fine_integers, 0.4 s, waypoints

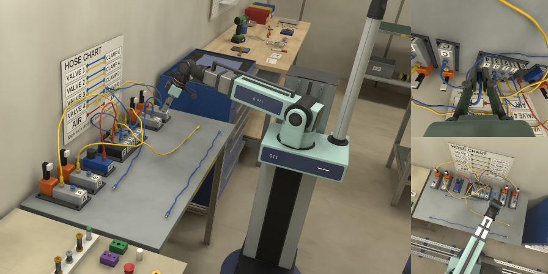R -41 -628 174, 11 -36 -93, 95 30 0, 11. Base. Camera 1712 34 1020, -86 -22 -46, -30 94 12
-4113,-62825,17354,16663,22725,-3275,1110,0,0,0

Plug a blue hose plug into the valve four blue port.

1561,-66258,12923,17824,18555,-6445,0,-16,1,0
